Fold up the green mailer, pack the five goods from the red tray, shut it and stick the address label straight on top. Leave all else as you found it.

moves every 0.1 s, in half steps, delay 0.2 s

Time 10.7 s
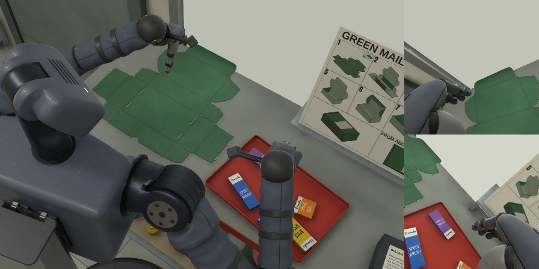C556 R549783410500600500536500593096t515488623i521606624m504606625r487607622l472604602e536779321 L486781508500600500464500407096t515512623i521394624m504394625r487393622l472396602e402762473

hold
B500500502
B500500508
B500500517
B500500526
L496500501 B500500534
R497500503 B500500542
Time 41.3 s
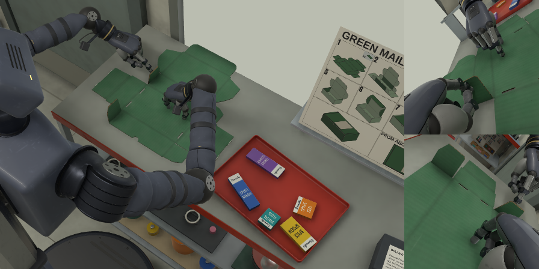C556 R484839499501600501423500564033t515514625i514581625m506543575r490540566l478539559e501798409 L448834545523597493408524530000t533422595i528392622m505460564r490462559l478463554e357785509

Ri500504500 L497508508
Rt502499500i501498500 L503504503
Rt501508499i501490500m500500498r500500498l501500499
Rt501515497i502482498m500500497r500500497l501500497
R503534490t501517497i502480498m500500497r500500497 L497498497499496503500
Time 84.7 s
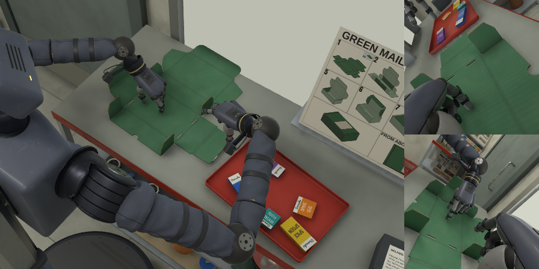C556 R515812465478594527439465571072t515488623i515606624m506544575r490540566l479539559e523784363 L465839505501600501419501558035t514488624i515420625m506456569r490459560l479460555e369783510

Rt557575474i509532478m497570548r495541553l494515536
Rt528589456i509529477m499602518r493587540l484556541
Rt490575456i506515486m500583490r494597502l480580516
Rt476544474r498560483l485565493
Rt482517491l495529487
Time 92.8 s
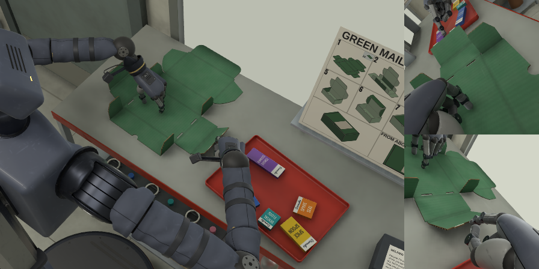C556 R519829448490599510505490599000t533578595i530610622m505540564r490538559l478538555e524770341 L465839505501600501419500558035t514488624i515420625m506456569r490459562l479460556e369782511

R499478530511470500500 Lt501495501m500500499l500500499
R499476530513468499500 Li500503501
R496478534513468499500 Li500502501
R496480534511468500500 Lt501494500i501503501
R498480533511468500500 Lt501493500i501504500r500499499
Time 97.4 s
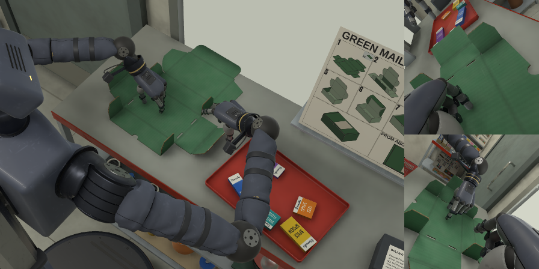C556 R515812466478594526439465571071t515488623i515604624m506543574r490540566l478539559e526779363 L465839505501600501419500558035t515488624i515420625m506456570r490459563l479460557e370782511

Lt501495500i501502500r500500499
Lt500496500i500501500m500500501r500500501
Lm500500502l500500501
Lt500497500r500500502l500500502
Lm500500502
Lr500500502
Li501500501
Lt501497501m500500501l501500501
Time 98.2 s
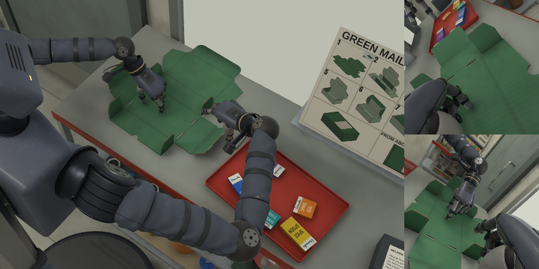C556 R515812466478594526439465571071t515488623i515604624m506543574r490540566l478539559e526779363 L465839505501600501419501558035t514488624i515420625m506456570r490459562l478460556e369782511

hold
Lm500500501
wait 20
R516534496t500504501i500498500
R527566487t500515502i500490501
R523582489t500517502i500488501
R507582497501500502500t500514501i500490500
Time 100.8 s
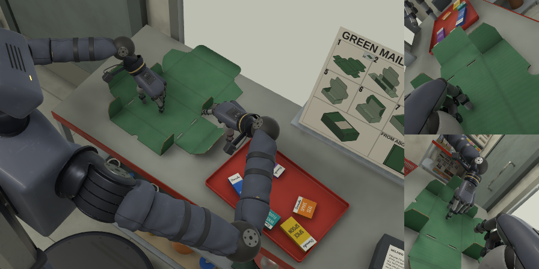C556 R516814465478594526439465571070t515489623i515603625m506543574r490540566l478539559e525779362 L465839506501600501419501558034t515487624i515420625m506456572r490459563l479460557e369782511

R481574518501500504500t500510500i500490500
R466558533503500503500t500510500i500489500
R474532527t500511500i500490500
Rt500510500i500490500
Rt500501499i500498499 Lr500501501
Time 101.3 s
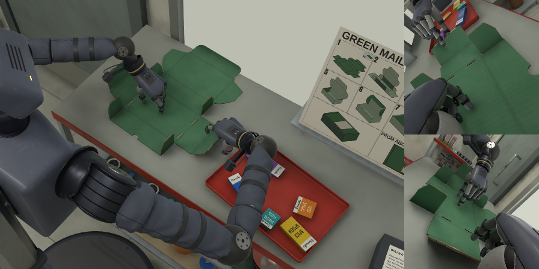C556 R514833466476593528440463571040t515509625i515585626m506543574r490540566l478539559e520788364 L465839505501600501419501558035t515488624i515420625m506456572r490459563l479460557e369782511

R503504503t500506499i500492499m500500498r500501498l501501498 Lm500500501
R502504506t500502500i500495500m500500501r500501500l501500500
Rt500503500m500500501r500500501
Rt500503500i500496500
Rt500504500i500495500 Ll500500501
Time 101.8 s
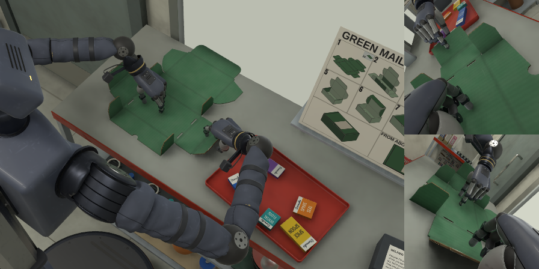C556 R513834467476593528440463570024t515519624i515573625m506543573r490540565l479539558e520789365 L465839505501600501419501558034t515488624i515420625m506456572r490460564l479460557e369782511

Rt500504500i500495500
Rt500504500i500495500 Lt500498500
Rt500504500i500495500
Rt500504500i500495500
Rt500504500i500495500
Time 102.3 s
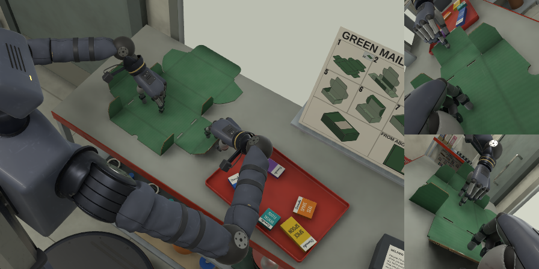C556 R513834467476593529440463570016t515524624i516567626m506543574r490540566l479539559e520789365 L465839505501600501419501558034t515488624i515420625m506456572r490460564l479460558e369782511

Rt500504500i500494500
Rt500505500i500494500
Rt500505500i501494500
Rt500505500i501494500
Rt500505500i501494500
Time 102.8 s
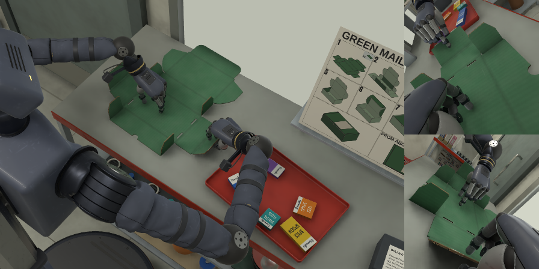C556 R513834467476593529440463570006t515530624i516559626m506543574r490540566l479539559e520789365 L465839505502600501419501558035t515488624i515421625m506456572r490460564l479460558e369782511

Rt499505500
Rt500503500
Rt500506498i501492497m500500499r500500499
Rt501512495i502485494m500500497r500500497l500500498
Rt502516494i503481492
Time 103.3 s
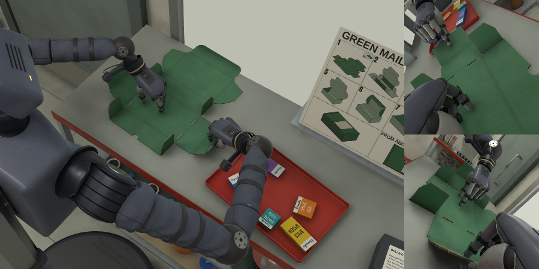C556 R513834467476593529440463570000t515535625i517554626m506543574r490540566l479539559e520789365 L465839505502600501419501558035t515488624i515420625m506456572r490460564l479460558e369782511

Rm500500497r500500497l501500497
Rm500500497r500500497
R503500503m500500497r500500497l501501497
R497482508495500498500m500500497r500500497e514482499
R488460513488500492500
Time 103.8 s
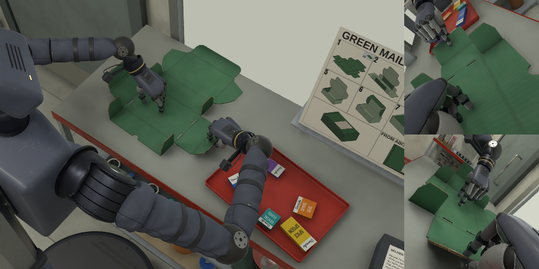C556 R513834467476593529440462570000t516538624i518552626m506543570r490540562l479539556e520789365 L465839506502600501419501558035t515488624i515420625m506456572r490460564l479460558e369782511

R478442526479500485500m500500497r500501497l500500498
R466434539473500481500
R451438550472500477500m500500497l500500498
R440450556471500475500
R435466560470500478500t502514495m500501498r499501499l500501499
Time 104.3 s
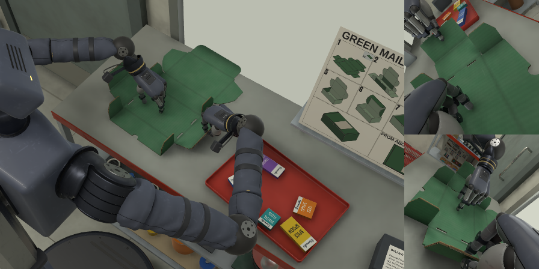C556 R508823471485597517437478574000t515538624i519551625m506543566r491540558l479540553e525782370 L465839505502600501419501558035t515488624i515420625m506456572r490460564l479460558e369782511

R436480562470500479500
R446492554476498482500
R459502542483498485500t504514495m500501499r500501499l500501499
R476506527491500493500
R495508509498500501500
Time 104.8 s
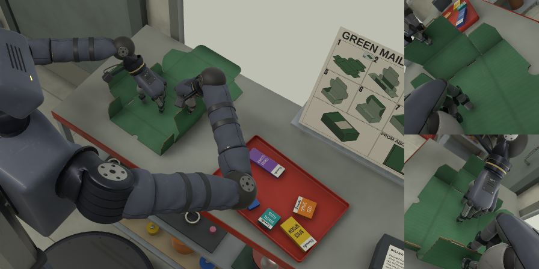C556 R493814484507599492436510576000t515538624i519550625m506544563r490541557l479541552e525776396 L465839505502600500419501558035t515488624i515420625m506456572r490460564l479460558e369782511

R529508482510500509500
R560514457520500518500t503510496i500487494r500501500
R574524447527500524500t501504499i500496499
R569530451529500525500t500499500i501501500r500499500
R548526470523500519500t500498500i502502500r500499500
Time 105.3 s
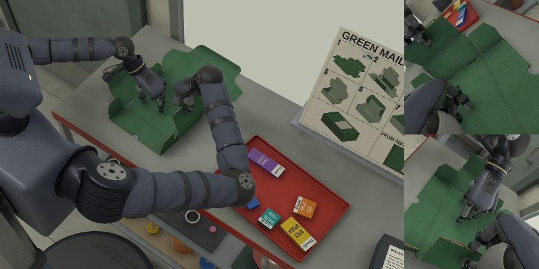C556 R495815482505600495435507576000t515538624i518550625m506545563r490542556l478542551e525777392 L465839506502600501419501558034t514487624i515420625m506456572r490460564l479460558e369782511

R529514486513500512500t500501500i501500500
R516472496507500506500t500501500i500503500
R505438496503500501500t500496500i500511500m500500501r500500501l500500501
R468448491505496490500t500484499i498522498m500499505r500500503l501498503e514472486
R432484486508492477500t500479500i497527498m500498507r500499504l501498505e505486481
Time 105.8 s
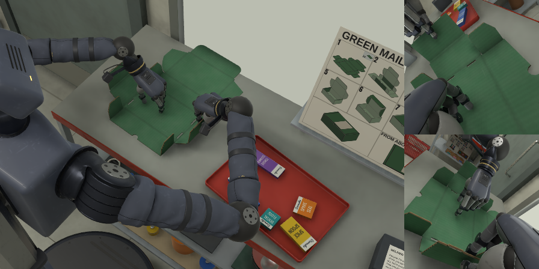C556 R505816475490599512436485575000t515535624i519550625m506545563r490542556l478542551e526779375 L465839505502600501419501558035t514488624i515420625m506456572r490460564l479460558e369782511

R415502482511488474500t500487500i497517499m500498508r500499507l500499503
R421506480513488473500t500496500i498506501m500500506l500500502
R431518478512490471500m500500504r500499504l500500503
R437536477512492471500r500500502l500500503
R446556478513492473500m500500502r500500502
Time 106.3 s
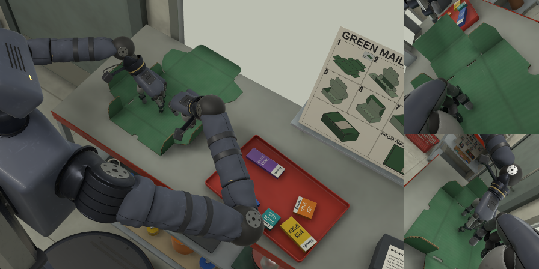C556 R489809470507598521428491569027t515517624i516576625m506543572r490541563l478540555e528776371 L465839505502600501419501558035t514488624i515420625m506456572r490460564l479460558e369782511

R456566481512492476500l500500502
R475546491507496486500
R494518500502498495500
R504506505
hold
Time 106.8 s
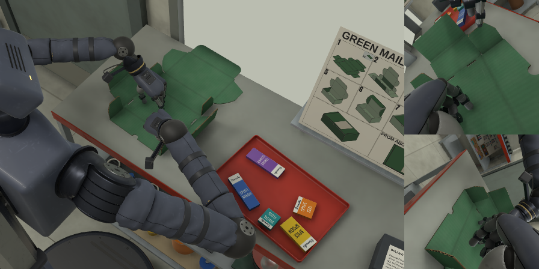C556 R476821463526591533423499564026t515518624i515575625m506543574r490540566l478540559e523784367 L465839505502600501419501558035t514488624i515420625m506456572r490460564l479460558e369782511

R504508505
R505528507 L490544502
R505548507 L490546502
R505548507t500506500i500494500m500500499r500500499l501500500 L490548502
R504536505t500501500i500499500m499500500r499500500
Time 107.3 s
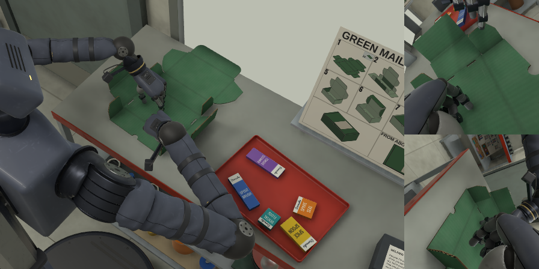C556 R476823464527591533423500563026t515518624i515575625m506543575r490540566l478540559e523784366 L465839505502600501419501558035t514488624i515420625m506456572r490460564l479460558e369782511

R504520505t501508499i501492499m500500499r500500499
R504510505t500498500i500502500m500500501r500500501
hold
Rt500501501i499498501
Ri499496500
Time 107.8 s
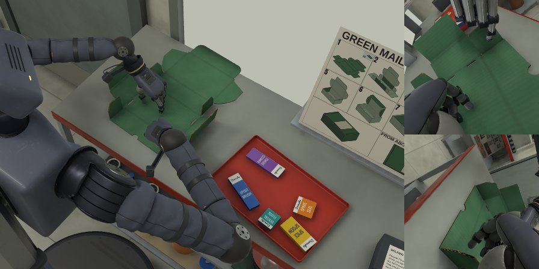C556 R476830464527591533423500563018t515524623i516570625m506543574r490540566l479540559e521787365 L465839505502600501419501558035t514488624i515420625m506456572r490460564l479460558e369782511

Rt500504500i500495500
Rt500505500i500494500
hold
Rt500504500i500494500
Rt500504500i501493500
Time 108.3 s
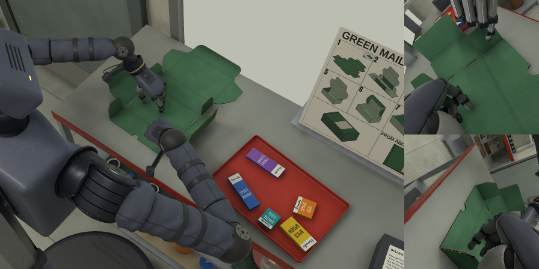C556 R477830463527591533423500563016t515525624i515568626m506543575r490540567l479540559e521787365 L465839505502600501419501558035t514488624i515420625m506456572r490460564l479460558e369782511

Rt500504500i501493500
Rt500504500i501493500
Rt500504500i501493500m500500499
Rt500504500i501493499
Rt499504500
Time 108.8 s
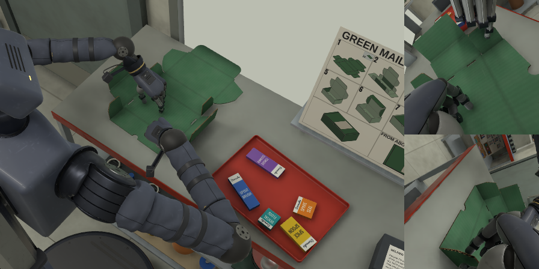C556 R477830464527591533423500563004t515531624i516558626m506543575r490540567l479540559e521787365 L465839505502600501419501558035t514488624i515420625m506456572r490460564l479460558e369782511

Rt500505500
Rt500505500
Rt501511496i502489496m500500499r500500498l500500499
Rt502522490i504476488m500500497r500500497l500500497
Rt504531483i507467479
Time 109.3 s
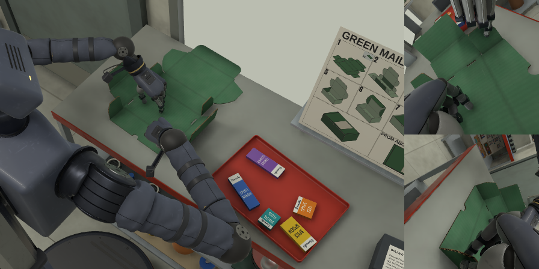C556 R477830464527591533423500563000t515536625i517552625m506543574r490540567l479540559e521787365 L465839505502600501419501558035t514488624i515420625m506456572r490460564l479460558e369782511

Ri506468480m500500497r500500497
Ri507468481m500500497r500500497l501501498
Rt504531484i507469481m500500497l501501498
Rm500500497r500500497l500501498
hold
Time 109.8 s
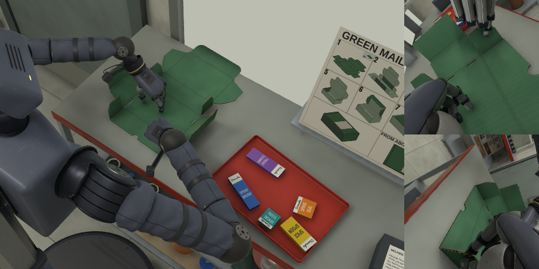C556 R476831464527591533423500563000t515538623i517550625m506543569r490540562l479540556e521787365 L465839505502600501419501558035t515488624i515420625m506456572r490460564l479460558e369782511

Ri507468481m500500497r500500497l500500498
hold
Rm500500497r500501498l500501498
R505502507
R511496513
R519490521i507468480m500501499r499501499l500500499
R524488527
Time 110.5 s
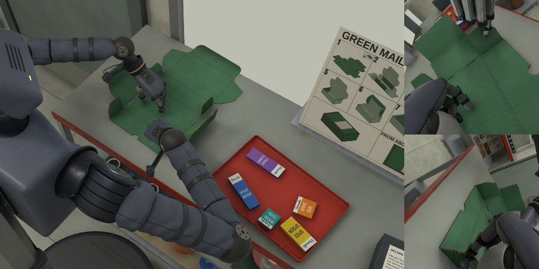C556 R477830464527591533423500563000t515538623i517550625m506543564r490541558l478542552e521787365 L465839505502600501419501558035t514488624i515420625m506456572r490460564l479460558e369782511

R526488533
R530490538i507469481m500501499r500501499
R533494539
R535502540
R535508540
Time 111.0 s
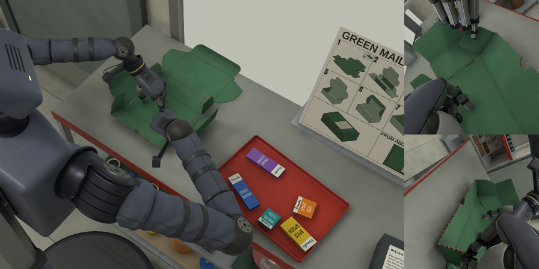C556 R481827469526591532423500563000t517538624i517549625m506545563r490542556l478542551e523785369 L465839506502600501418501558034t514487624i514420625m506456572r490460564l479460558e369782511

R533516539
R529520536
R527524530
R524526527
R520526522
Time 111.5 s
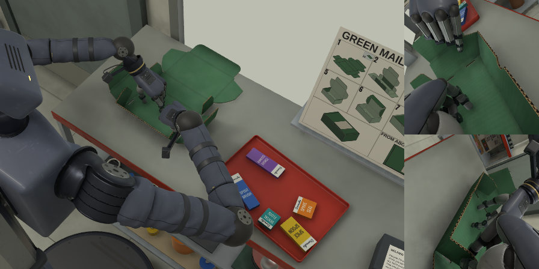C556 R487828477527591532423500564000t517538624i517549625m506545562r490542556l478542551e523785375 L465839506502600501418501558034t514487624i514420625m506456572r490460564l479460558e369782511

R516524519
R512524515t502531484r500501500
R511522511
R507518508500500500500
R504512505
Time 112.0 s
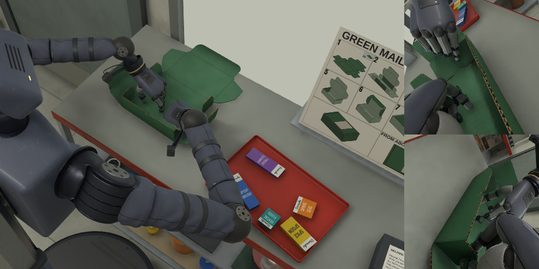C556 R490832481527591533423500564000t516538624i517549625m506545562r490543556l478542551e522786377 L465839506502600501418501558034t514487624i514420625m506456572r490460564l479460558e369782511

R495496493
R486482482
R481482473
R481488473t501524490i505475487
R486492482t500508497i502491496
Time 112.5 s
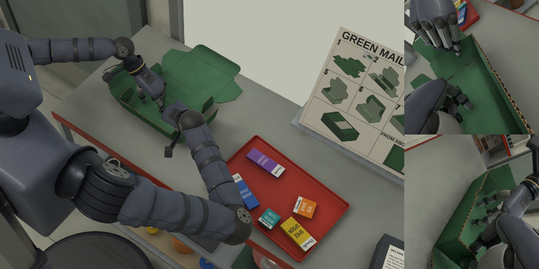C556 R488829478527590533423500564000t516538624i517549625m506545562r490543556l478542551e523785376 L465839506502600501418501558034t515487624i514420625m506456572r490460564l479460558e369782511

R494488491t500499500i500501500
R500462500t500498500i500501500
R507436508t499497500i499502500
R530446538t500496500i500503500
R552472567t499488500i498515500m500499505r500498503l500499504
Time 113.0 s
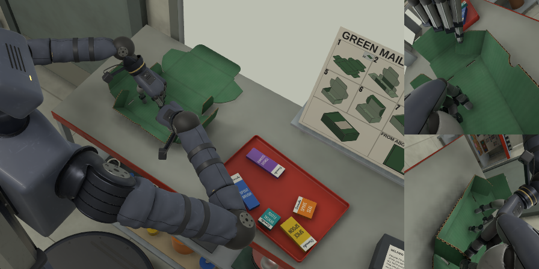C556 R485822473527590533423500564000t516535624i517552625m506545562r490543556l478542551e524783372 L465839506502600501418501558034t515487624i514420625m506456572r490460564l479460558e369782511

R563490585t499482500i498522500m500499504r500499503l500499503
R566498586t499487500m500499508r500498507l501498506
R572510579m500500504r500500504l501499503
R576522573i500504500m500500506r500500504l500500503
R570538567m500500504r500500502l500500502
